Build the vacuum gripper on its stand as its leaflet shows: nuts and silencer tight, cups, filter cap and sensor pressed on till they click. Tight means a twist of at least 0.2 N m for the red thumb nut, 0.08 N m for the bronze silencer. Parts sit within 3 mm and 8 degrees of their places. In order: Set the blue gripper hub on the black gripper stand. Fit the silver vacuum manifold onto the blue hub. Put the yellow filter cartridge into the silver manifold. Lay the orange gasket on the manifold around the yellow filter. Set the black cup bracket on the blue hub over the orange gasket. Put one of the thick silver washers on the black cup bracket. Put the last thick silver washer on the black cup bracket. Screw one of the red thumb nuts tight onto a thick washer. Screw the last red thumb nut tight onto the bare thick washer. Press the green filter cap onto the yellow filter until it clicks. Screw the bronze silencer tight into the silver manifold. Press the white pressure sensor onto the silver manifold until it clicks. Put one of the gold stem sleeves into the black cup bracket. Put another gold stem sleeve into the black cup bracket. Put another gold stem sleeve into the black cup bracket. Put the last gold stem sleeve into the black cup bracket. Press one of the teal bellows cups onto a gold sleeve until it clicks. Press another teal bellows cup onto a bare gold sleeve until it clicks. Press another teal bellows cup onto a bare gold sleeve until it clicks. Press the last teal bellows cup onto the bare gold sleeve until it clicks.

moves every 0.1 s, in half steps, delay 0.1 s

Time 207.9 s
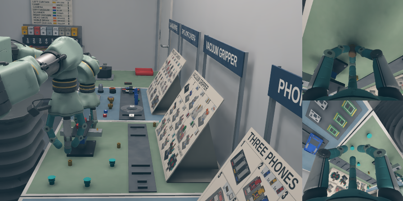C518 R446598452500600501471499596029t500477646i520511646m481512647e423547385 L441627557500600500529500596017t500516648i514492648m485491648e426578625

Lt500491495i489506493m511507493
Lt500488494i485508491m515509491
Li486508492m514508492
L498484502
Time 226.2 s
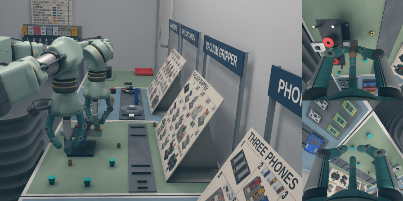C518 R446598452500600501471499596029t500477646i520511646m481512647e423547385 L455608524500600501598500521016t500516646i513491647m486492646e446553593

L498498502500650500500t500493497i492507495m508505496e496468502
L498496502500652500500t500492496i491508494m509505495
L498496502500652500500t500491496i490509494m511506495
L498496502500652502500i489509493m511506494
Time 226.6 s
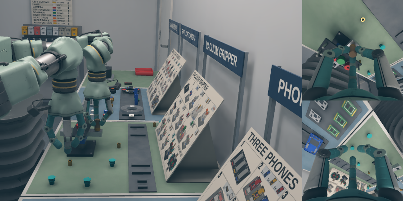C518 R446598452500600501471499596029t500477646i520511646m481512647e423547385 L455608524500600501588500452015t500516646i513492646m486492646e445547593

L496496502500650502500
L498496502498650502500
L498496502498650500500
L498496502498650500500
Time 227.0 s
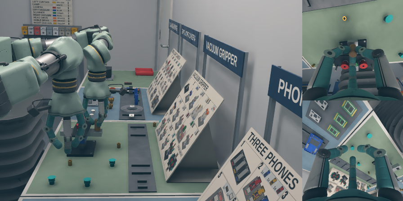C518 R446598452500600501471499596029t500477646i520511646m481512647e423547385 L455608524500600500516501401015t500516646i513492646m487493646e445542593

L496496502500650500500
L496496500500652500500
L496496500500652500500i490510494
L498498502500652500500
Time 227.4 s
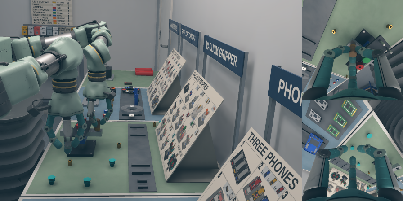C518 R446598452500600501471499596029t500477646i520511646m481512647e423547385 L455608524500600501449500414015t500516646i513492646m487493646e444537592

L498498502500650500500
L498498502500650500500
L496496502500650502500
L496496502500652502500i489510493m509507495
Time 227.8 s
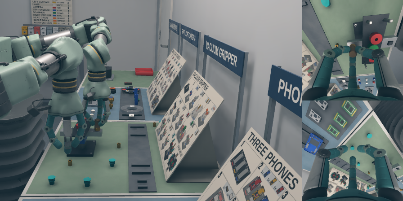C518 R446598452500600501471499596029t500477646i520511646m481512647e423547385 L455608524500600500401500488015t500516646i513493647m487492646e443533592

L496496502500652502500
L496498502500644500500
L496498502500606500500
L496498502500562500500
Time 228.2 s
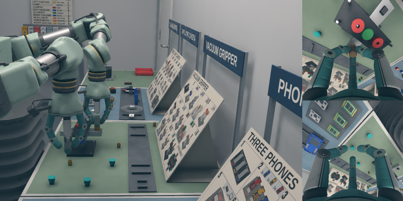C518 R446598452500600501471499596029t500477646i520511646m481512647e423547385 L455608524500600500416500554015t500516646i513493646m487493646e442530591

hold
hold
hold
hold
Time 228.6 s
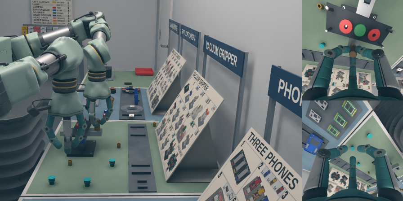C518 R446598452500600501471499596029t500477646i520511646m481512647e423547385 L455608524500600500427500568015t500516646i513493646m487493646e442530591

Lt500495498i495505497m505503498
Lt500499500i499500500m501500500
Lt500502500i501499500m499499500
L498498502500492500500t500503500i503499500m498499500
L498498502500454500500
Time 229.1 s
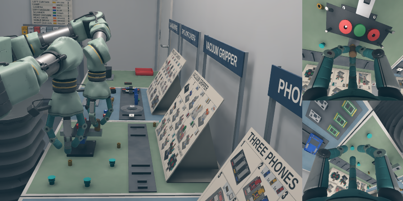C518 R446598452500600501471499596029t500477646i520511646m481512647e423547385 L455608524500600500426500568019t500518647i514491647m485491647e442530591

L498498502500410498500t500501500e506522506
L498500502498372498500
L498500502498354498500
L498500502498348500500
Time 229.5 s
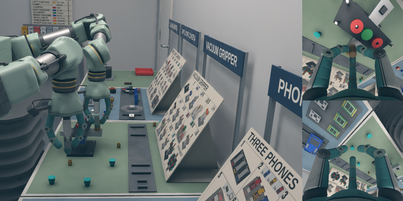C518 R446598452500600501471499596029t500477646i520511646m481512647e423547385 L455608524500600500402500520022t500519647i516491647m484491646e443533592

L498500502500346500500
L498498500500346500500i501499500
L498498502500346500500
L496498502500346500500m499500500
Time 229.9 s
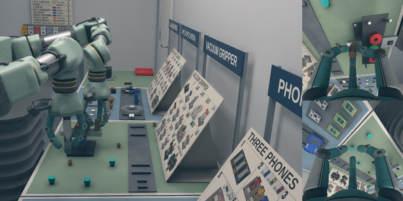C518 R446598452500600501471499596029t500477646i520511646m481512647e423547385 L455609524500600500419500442022t500519647i517490647m484491646e444537592

L498498502500346500500
L496498502500344500500
L498498500500346498500m500499500
L498498502500344498500t500501500m500499500
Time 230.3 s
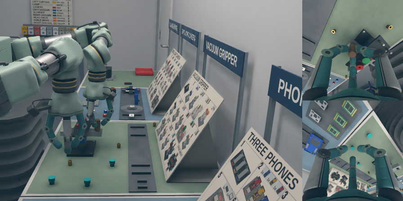C518 R446598452500600501471499596029t500477646i520511646m481512647e423547385 L455609524500600500488500401023t500519647i517490647m483491646e444541593

L498498502500346500500
L498498502500346500500
L496498502500346500500
L496498500500346500500
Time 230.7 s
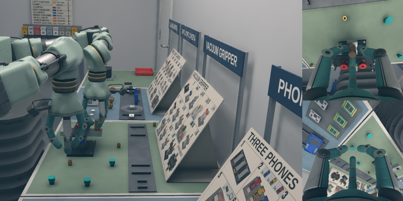C518 R446598452500600501471499596029t500477646i520511646m481512647e423547385 L455609524500600500565500424024t500520647i517490647m483490647e445545594

L496498500500346500500e506544500
L498498500500346500500
L498498502500346500500
L498498502500344500500
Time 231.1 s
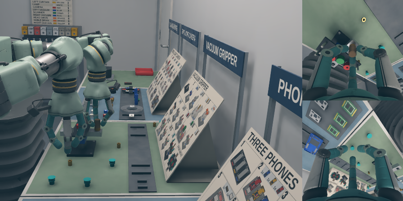C518 R446598452500600501471499596029t500477646i520511646m481512647e423547385 L455609524500600500600500506024t500520647i517490647m483490647e446552594

L498498502500352500500
L496498502500390500500
hold
hold
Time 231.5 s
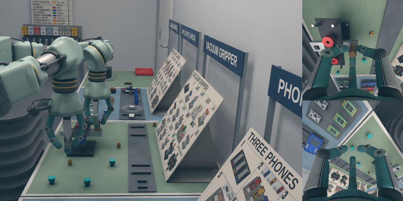C518 R446598452500600501471499596029t500477646i520511646m481512647e423547385 L455609524500600500581500558024t500520647i517490647m483490647e446557594

hold
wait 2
Lt500495500i495503500m504502500
hold
Lt500495500i495503500m504502500
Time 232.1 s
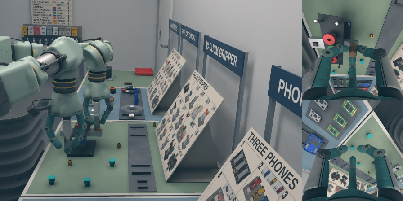C518 R446598452500600501471499596029t500477646i520511646m481512647e423547385 L455609524500600500580500560018t500517647i514492647m485491647e446557594

L498498502500506500500t500500499i499501500
L498498500500540500500t500494497i492505495m507504496
L498498500500580500500t500488494i485509491m514508492
L498496500500612500500t500484492i480512487m519511488
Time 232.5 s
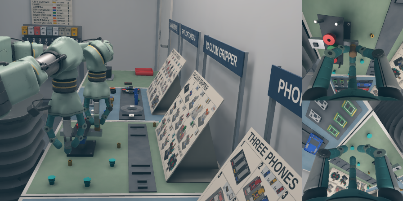C518 R446598452500600501471499596029t500477646i520511646m481512647e423547385 L455609524500600500585500553016t500517646i513492647m487492646e446556594

L498496502500628498500i482511488
L498496502500634500500i482512488
L498496502500636500500
L498496502500636500500
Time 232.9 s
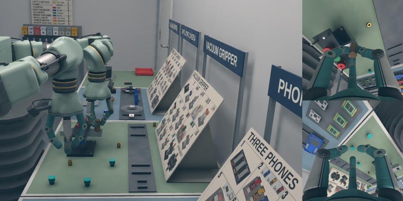C518 R446598452500600501471499596029t500477646i520511646m481512647e423547385 L455609524500600500599500489014t500516646i512492646m487493646e446550594

L498496502500636500500e496474502
L498496502498636500500
L498496502498636500500
L498496502500636500500
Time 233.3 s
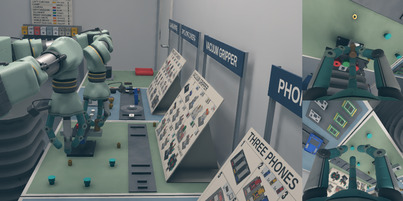C518 R446598452500600501471499596029t500477646i520511646m481512647e423547385 L455609524500600500567500426014t500516646i512492646m487493646e445545594

L496496502500632500500
L496496500500618500500
L496496502500600500500
L496496502500586500500
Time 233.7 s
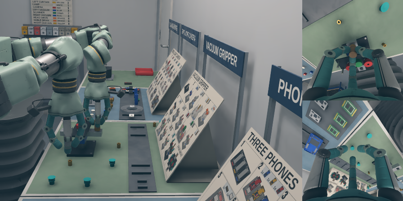C518 R446598452500600501471499596029t500477646i520511646m481512647e423547385 L455609524500600500505500400014t500516646i512492646m487492646e445541593

L496496502500578500500
L496496502500574500500
L496496502498574500500
L496496502500574500500
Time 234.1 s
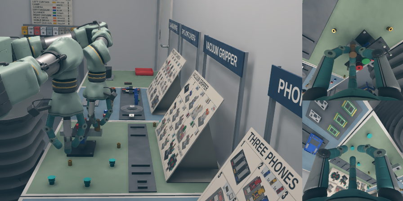C518 R446598452500600501471499596029t500477646i520511646m481512647e423547385 L455609524500600500463500407014t500516646i512492646m487493646e444539593

L498496502498574500500
L498496502500574500500
L498496502500572500500
L496496502500572500500
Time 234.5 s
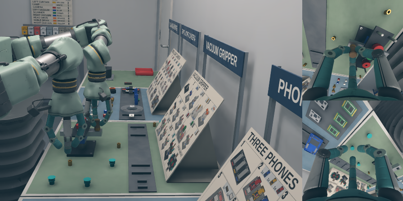C518 R446598452500600501471499596029t500477646i520511646m481512647e423547385 L455609524500600500430500429014t500516646i512492646m487493646e444537593

L496496500500574500500i483513488
L496498500500574500500
L498498502500574500500
L498498502500574500500
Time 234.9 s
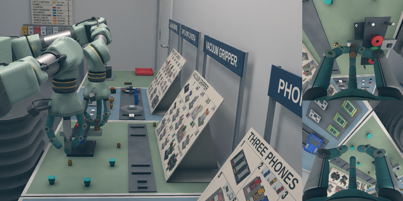C518 R446598452500600501471499596029t500477646i520511646m481512647e423547385 L455609524500600500408500461014t500516646i512493646m487493646e443535592

L496496502500574500500
L496496502500574500500
L496496502500574500500
L496496502500574500500i485515489m520508488
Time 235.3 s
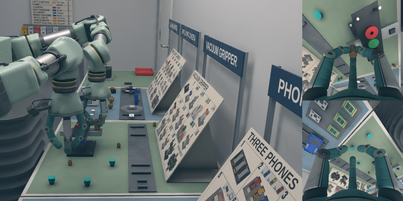C518 R446598452500600501471499596029t500477646i520511646m481512647e423547385 L455609524500600500400500500014t500516646i511491646m486494646e443533592

L498496502500574500500
L498496502500574500500
L498496502500572500500i487517489m521505488
L498496502500560500500
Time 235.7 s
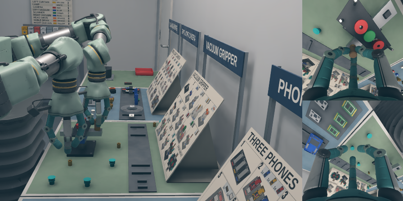C518 R446598452500600501471499596029t500477646i520511646m481512647e423547385 L455609524500600500408500538014t500516646i510490646m485496646e443531591

L498496502500546500500i489519489m522504488
L498498502500490500500t499485493i489521489m522502489
hold
Lt499485493i489522489m522500490
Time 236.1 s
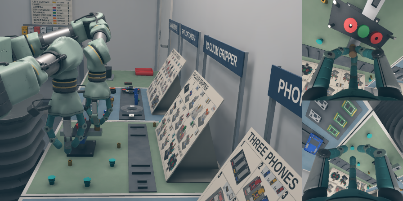C518 R446598452500600501471499596029t500477646i520511646m481512647e423547385 L455609524500600500415500553014t500516646i510489646m486497645e442531591

hold
Lt499485493i488523488m521500490
L496498500500498500500t499489495i491516492m514502493
L496498500500486500500t500497499i497505498m504500498
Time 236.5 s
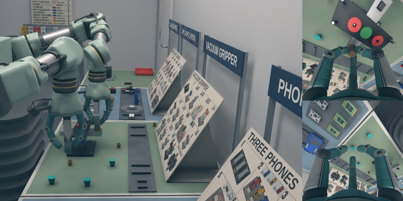C518 R446598452500600501471499596029t500477646i520511646m481512647e423547385 L455609524500600500411500546014t500516646i511490647m487496645e442531591

L496498500500476500500t500501500i500499500m499500500
L496498500500478500500t500502500i502499500m498499500
L496492502500488500500t500503500i503499500m498499500
L498472504500508500500m499499499
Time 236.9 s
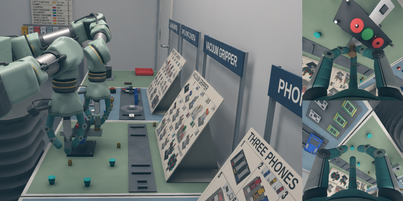C518 R446598452500600501471499596029t500477646i520511646m481512647e423547385 L455609524500600500407500537019t500518647i513488647m484495646e443532591

L505448510500516498500t500501500
L528430530500502496500
L553430555500478494500i502500500m499499501
L579450581500450492500i502501500m499497501
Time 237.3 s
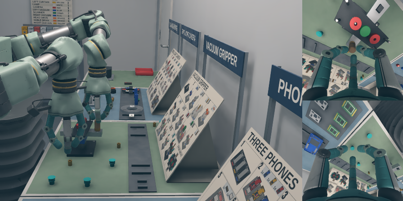C518 R446598452500600501471499596029t500477646i520511646m481512647e423547385 L457602526501600500409501540021t500519647i515488647m484494645e440526594

L594474597497432490500i502502500
L602496606497420488500t500501500
L605504608495410486500m500498501
L605506608493404484500
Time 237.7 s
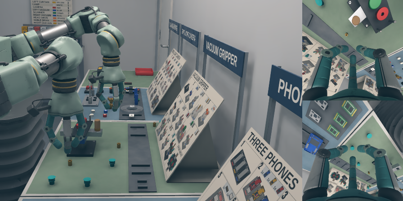C518 R446598452500600501471499596029t500477646i520511646m481512647e423547385 L474598542506600500400506500024t500520647i517489647m483491646e436527603

L605506608491398485500m500499500
L605506608489396485500
L607506608487392483500
L605508608485392483500
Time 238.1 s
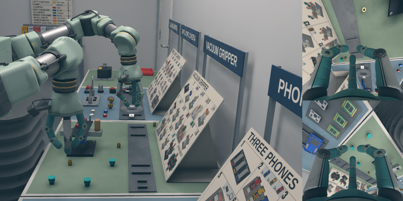C518 R446598452500600501471499596029t500477646i520511646m481512647e423547385 L489599557513599500412512454024t500520647i517490647m483490647e434531609

L605508608483390481500
L604506606479392481500
L605506608477394481500
L604506606477398483500
